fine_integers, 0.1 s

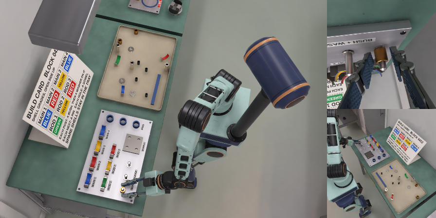R 333 457 46, 74 22 -64, -29 96 -1, 36. Base. Camera 256 789 1641, 0 -43 -90, -97 -21 10
33309,45715,4610,-3437,22379,1436,3577,0,0,0

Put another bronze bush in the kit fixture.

33336,45678,4656,-3437,22383,1426,3579,3,-17,-2
